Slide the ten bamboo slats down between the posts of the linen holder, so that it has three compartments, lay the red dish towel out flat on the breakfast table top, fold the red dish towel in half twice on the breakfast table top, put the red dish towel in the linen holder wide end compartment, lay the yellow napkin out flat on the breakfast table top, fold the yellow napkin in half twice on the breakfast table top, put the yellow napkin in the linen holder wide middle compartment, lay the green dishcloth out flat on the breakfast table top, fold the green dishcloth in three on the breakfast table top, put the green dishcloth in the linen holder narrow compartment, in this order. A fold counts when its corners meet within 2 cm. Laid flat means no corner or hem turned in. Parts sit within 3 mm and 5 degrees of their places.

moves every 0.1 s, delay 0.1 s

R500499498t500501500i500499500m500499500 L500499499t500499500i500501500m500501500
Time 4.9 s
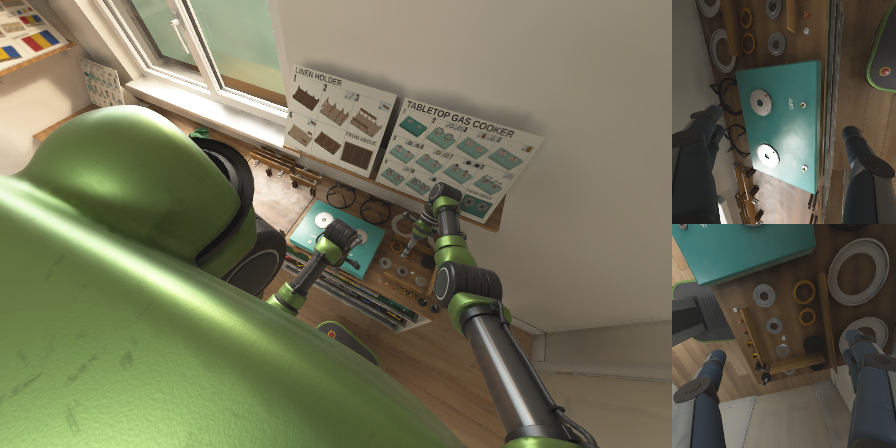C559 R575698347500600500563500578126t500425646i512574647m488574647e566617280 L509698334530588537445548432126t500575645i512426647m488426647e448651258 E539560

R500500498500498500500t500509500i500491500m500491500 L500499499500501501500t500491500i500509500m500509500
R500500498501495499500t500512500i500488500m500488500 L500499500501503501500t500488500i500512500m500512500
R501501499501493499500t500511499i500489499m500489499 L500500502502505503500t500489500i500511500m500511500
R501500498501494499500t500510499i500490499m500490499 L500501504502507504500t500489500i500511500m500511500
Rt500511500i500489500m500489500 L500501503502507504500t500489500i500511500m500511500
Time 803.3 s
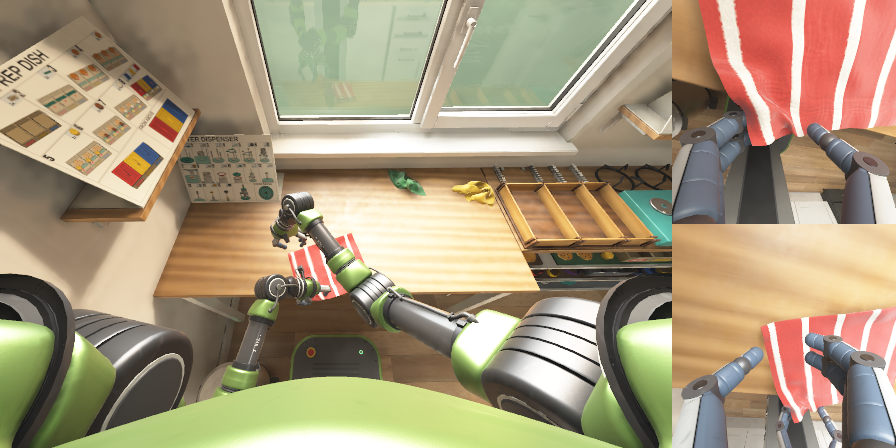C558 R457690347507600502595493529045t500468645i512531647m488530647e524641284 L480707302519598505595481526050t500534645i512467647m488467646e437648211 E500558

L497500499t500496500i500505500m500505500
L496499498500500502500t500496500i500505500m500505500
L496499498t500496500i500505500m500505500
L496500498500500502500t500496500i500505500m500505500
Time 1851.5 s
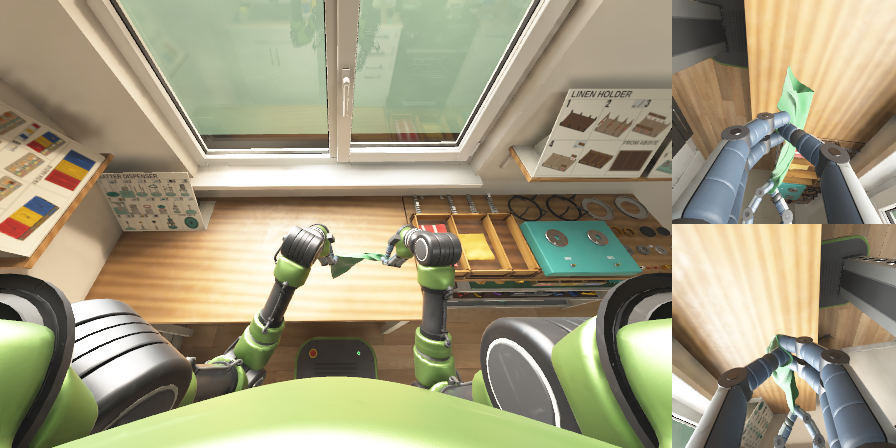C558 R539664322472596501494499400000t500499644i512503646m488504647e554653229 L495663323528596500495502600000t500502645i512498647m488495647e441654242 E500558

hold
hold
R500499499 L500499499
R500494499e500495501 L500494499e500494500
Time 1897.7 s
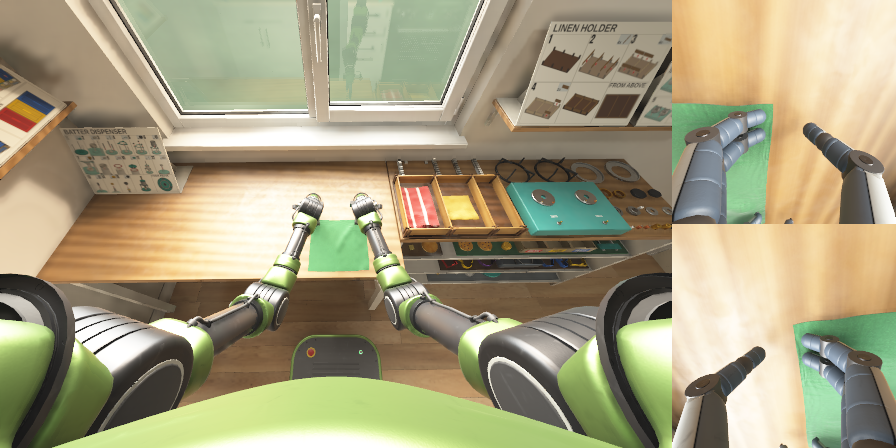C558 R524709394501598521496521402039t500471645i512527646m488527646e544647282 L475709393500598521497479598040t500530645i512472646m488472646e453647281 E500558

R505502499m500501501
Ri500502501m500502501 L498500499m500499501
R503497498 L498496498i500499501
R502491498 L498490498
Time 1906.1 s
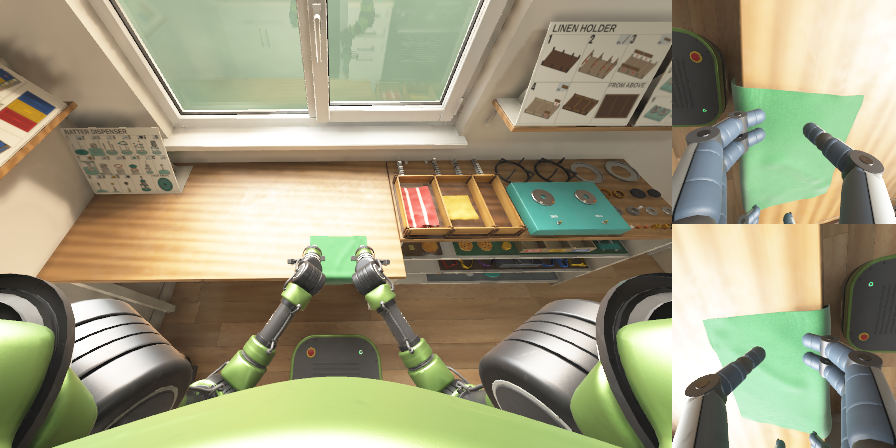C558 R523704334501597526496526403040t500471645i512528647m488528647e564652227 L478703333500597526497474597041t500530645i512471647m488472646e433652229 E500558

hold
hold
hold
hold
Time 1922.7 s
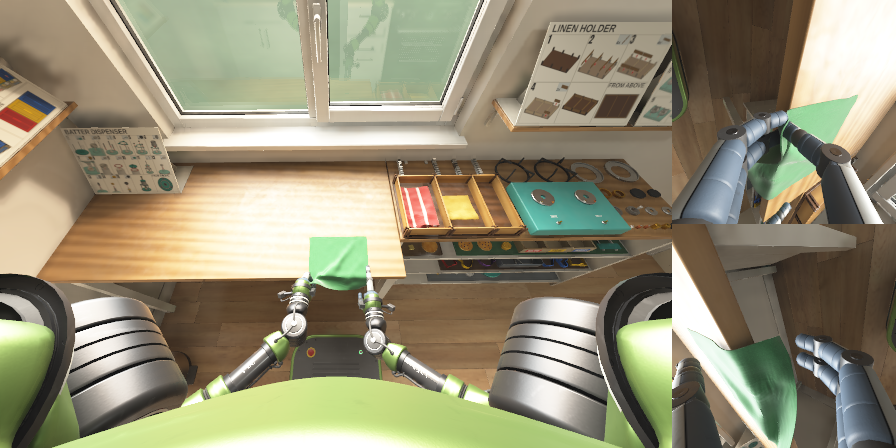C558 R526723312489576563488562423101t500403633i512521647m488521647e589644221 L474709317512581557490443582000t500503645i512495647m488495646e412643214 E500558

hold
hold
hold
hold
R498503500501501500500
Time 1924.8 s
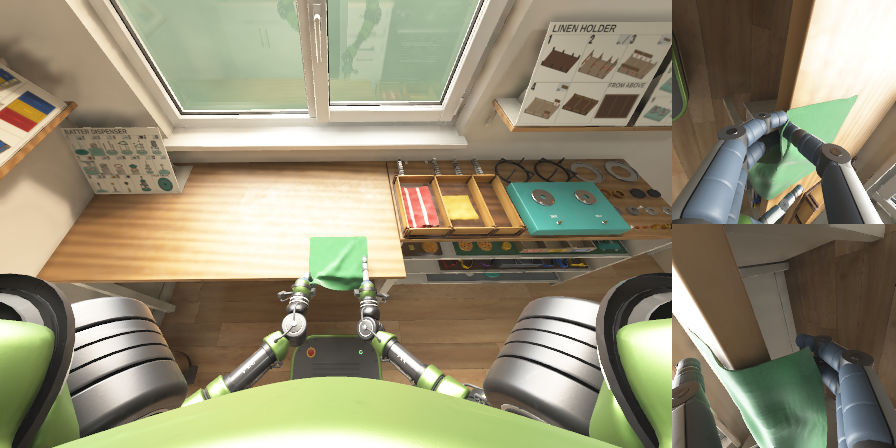C558 R524726325490572569488568428101t500403633i512521647m488521647e576649223 L474709317512581557490443582000t500503645i512495647m488495646e412643214 E500558

R501490494497499500500
R501490492497499500500
R501491489497500500500
R501490489497500500500
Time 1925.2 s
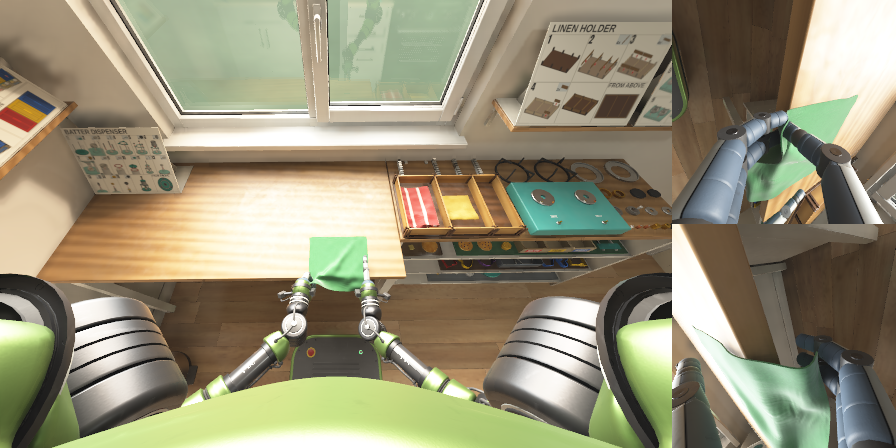C558 R524724324490573567488566426101t500403633i512521647m488521647e578648221 L474709317512581557490443582000t500503645i512495647m488495646e412643214 E500558

R501489489497499501500
R502488491496499500500
R501487492
R501485494497500500500
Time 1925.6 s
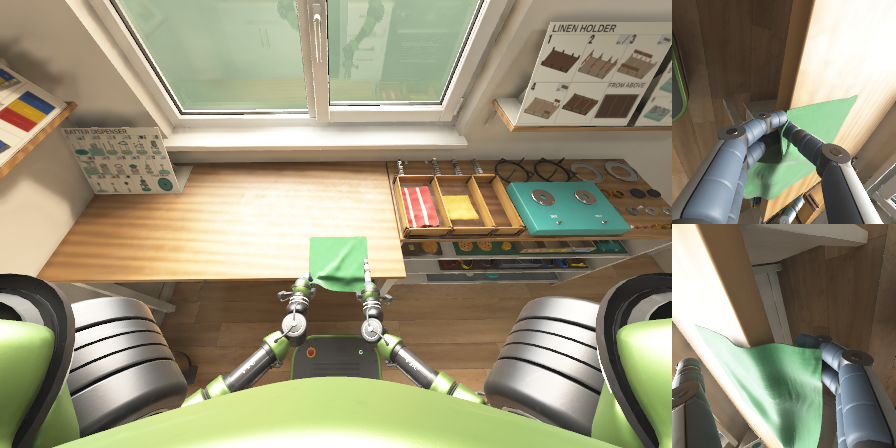C558 R525720320489576564488563423101t500403633i512521647m488521647e582646219 L474709317512581557490443582000t500503645i512495647m488495646e412643214 E500558

R501485494497500500500
R502485495497499501500
R502485496497499500500
R503486497497499500500
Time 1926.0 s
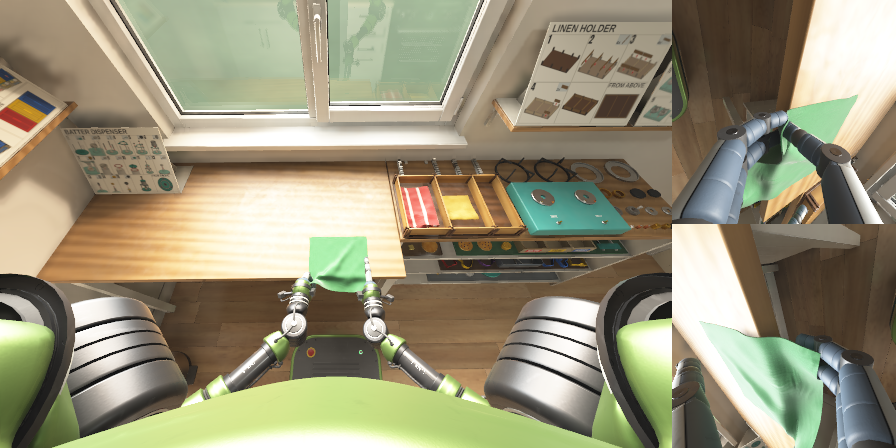C558 R525716318489578562489561421101t500403633i512521647m488521647e584644217 L474709317512581557490443582000t500503645i512495647m488495646e412643214 E500558

R502486499497500500500
R502487500
R502487501498500500500
R501489500
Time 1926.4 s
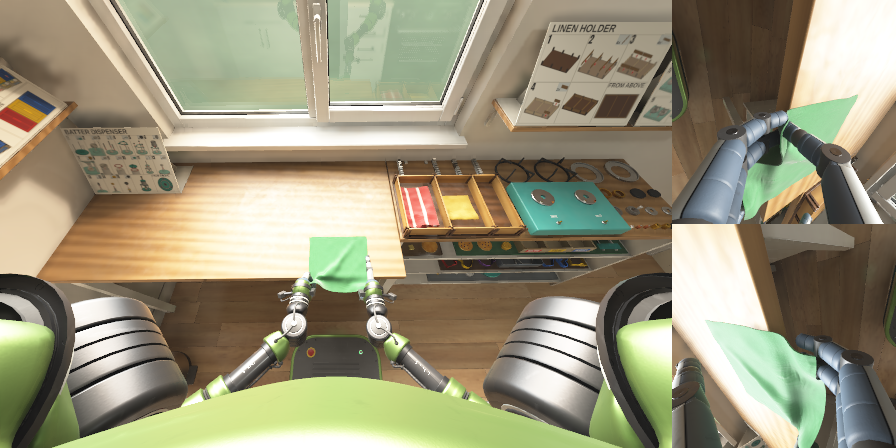C558 R526711318489580559489558419101t500403633i512521647m488521647e585643214 L474709317512581557490443582000t500503645i512495647m488495646e412643214 E500558

R500491500498499500500
hold
hold
R500499500500500500500
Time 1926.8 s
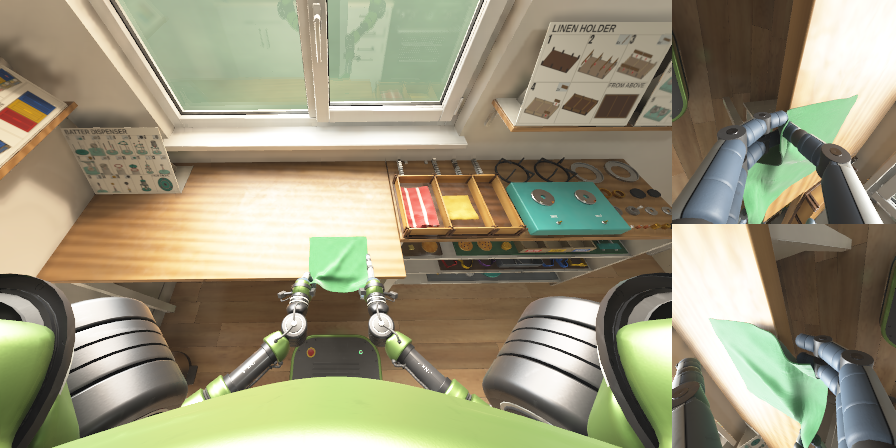C558 R526709318488581557490556418101t500403633i512521647m488521647e585642212 L474709317512581557490443582000t500503645i512495647m488495646e412643214 E500558

hold
hold
hold
hold
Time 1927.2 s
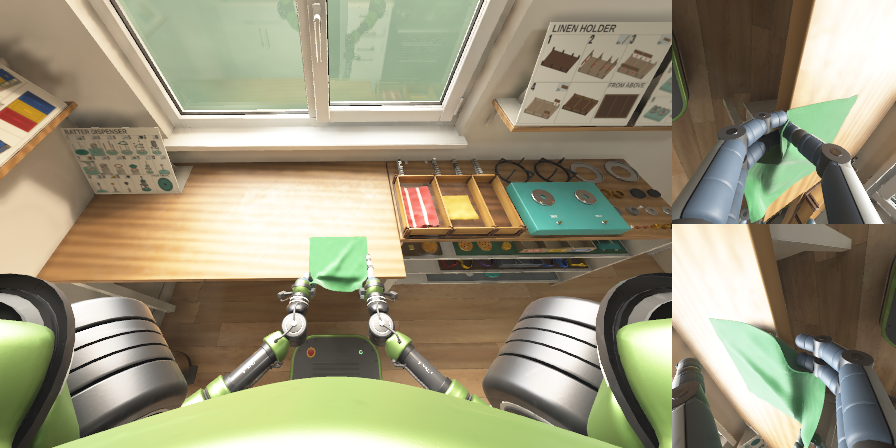C558 R526709318488581557489556418101t500403633i512521647m488521647e585642212 L474709317512581557490443582000t500503645i512495647m488495646e412643214 E500558

hold
R499500500500497500500
R497500501500494500500
R496500502500488500500
R495499502500483500500
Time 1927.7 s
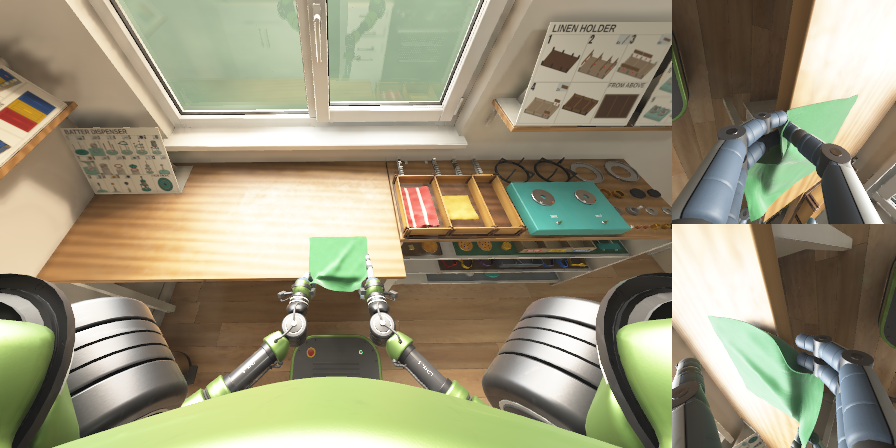C558 R525709318486581557492556418101t500403633i512521647m488521647e584642211 L474709317512581557490443582000t500503645i512495647m488495646e412643214 E500558

R494498502500479500500
R494500501500477500500
R494501501500476500500
R494501501500477501500
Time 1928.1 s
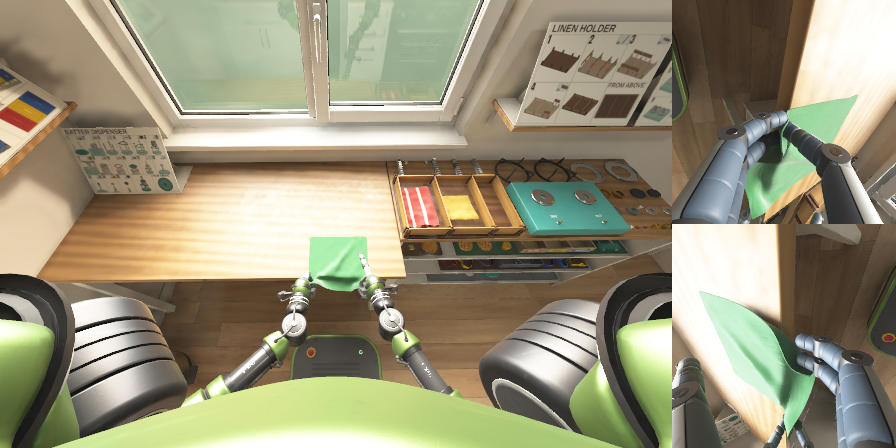C558 R523708319475581553511557418101t500403633i512521647m488521647e577642204 L474709317512581557490443582000t500503645i512495647m488495646e412643214 E500558

R495500502500481501500
R496498502500485501500
R497499501
R499499500500495500500
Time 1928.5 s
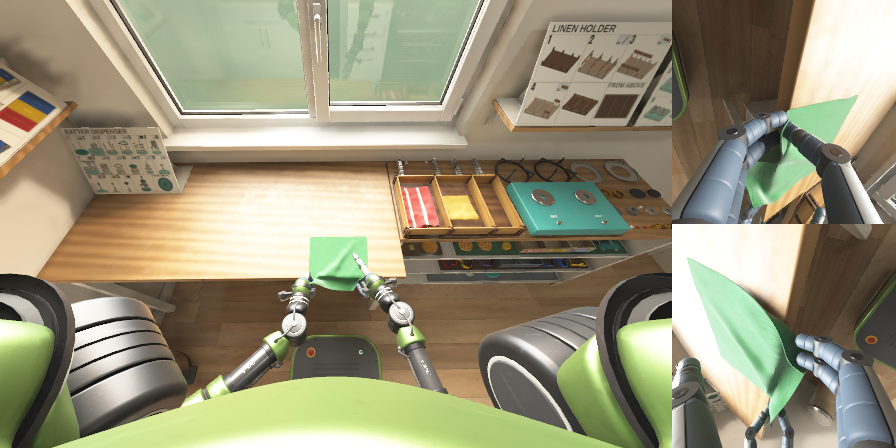C558 R521709319464581546527556422101t500403633i512521647m488521647e565642201 L474709317512581557490443582000t500503645i512495647m488495646e412643214 E500558

R499500500
hold
R500500500
hold
Rt500509506
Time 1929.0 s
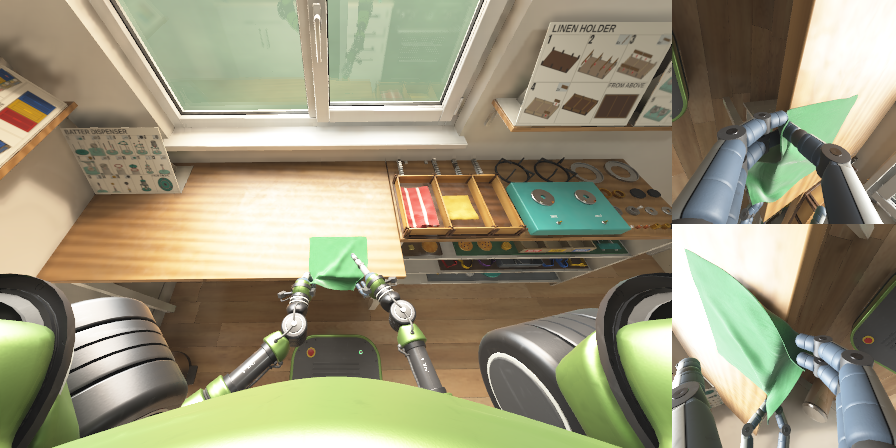C558 R521709319463581545529556423101t500403633i512521647m488521647e563643201 L474709317512581557490443582000t500503645i512495647m488495646e412643214 E500558

Rt500522513
Rt500515508
Rt500524510
Rt500533509
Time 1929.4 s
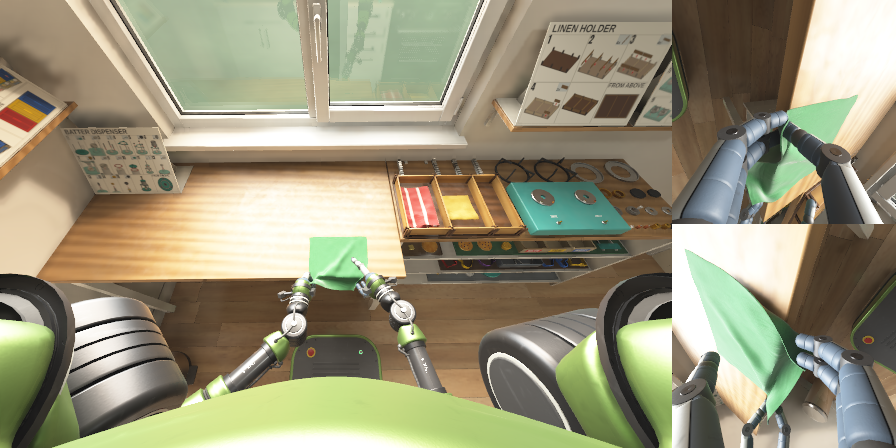C558 R521709319463581545529556423084t500420643i512521647m488521647e563643201 L474709317512581557490443582000t500503645i512495647m488495646e412643214 E500558

Rt500533507
Rt500528503
Rt500520499
Rt500516497
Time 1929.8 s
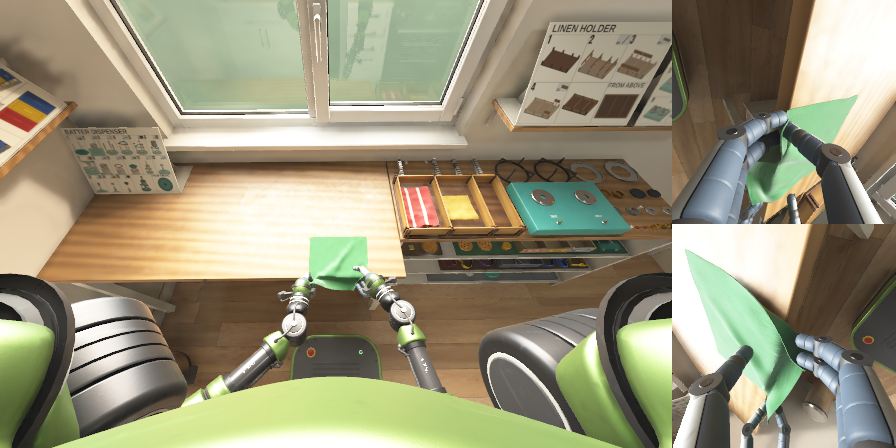C558 R521709319463581545529556423045t500459652i512521647m488521647e563643201 L474709317512581557490443582000t500503645i512495647m488495646e412643214 E500558

Rt500513496
Rt500511495
hold
hold
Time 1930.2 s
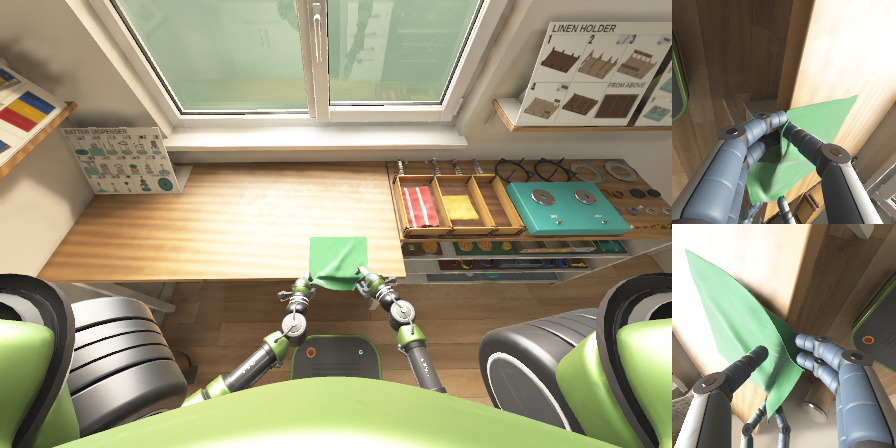C558 R521709319463581545529556423029t500475647i512521647m488521647e563643201 L474709317512581557490443582000t500503645i512495647m488495646e412643214 E500558

hold
Rt500489500
Rt500473501
Rt500471502
Rt500474500
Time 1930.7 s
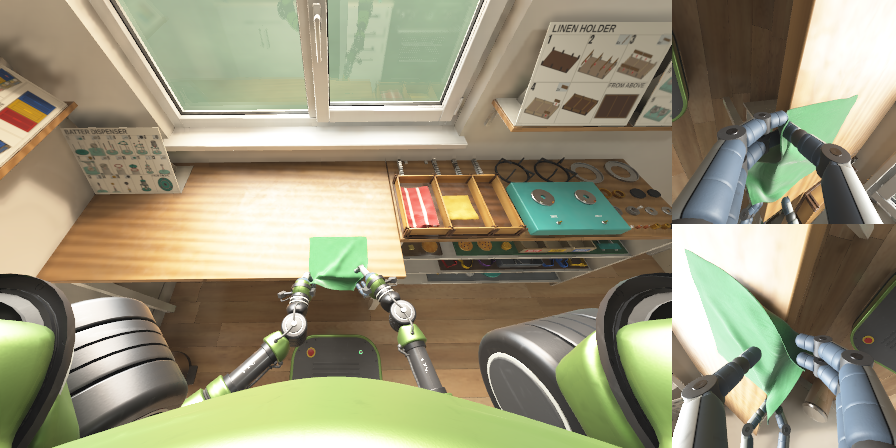C558 R521709319463581545529556423044t500460647i512521647m488521647e563643201 L474709317512581557490443582000t500503645i512495647m488495646e412643214 E500558

Rt500474496
Rt500477495
Rt500481496
Rt500486496
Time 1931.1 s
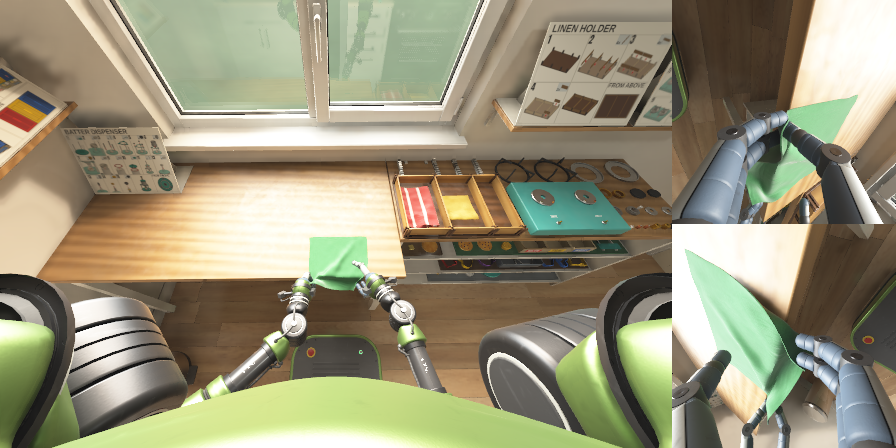C558 R521709319463581545529556423075t500429643i512521647m488521647e563643201 L474709317512581557490443582000t500503645i512495647m488495646e412643214 E500558

Rt500488496
Rt500488495
Rt500489495
Rt500490494
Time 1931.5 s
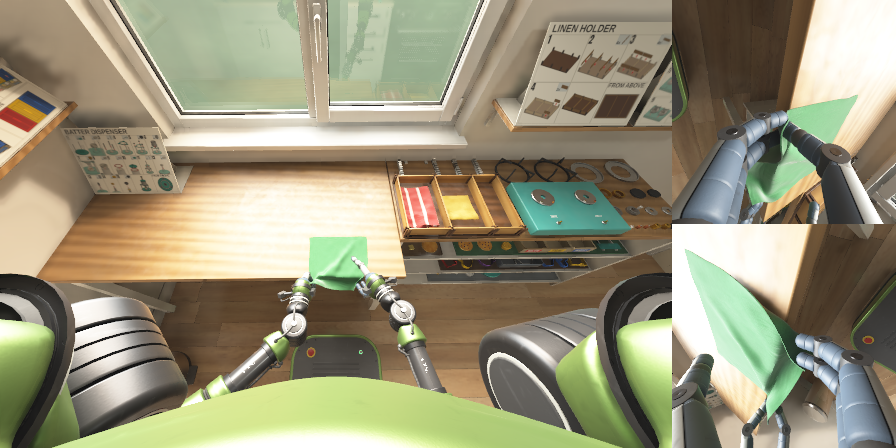C558 R521709319463581545529556423092t500412638i512521647m488521647e563643201 L474709317512581557490443582000t500503645i512495647m488495646e412643214 E500558

Rt500492495
hold
R501500500500502501500 L500500499
R502500499500504501500 L500500498
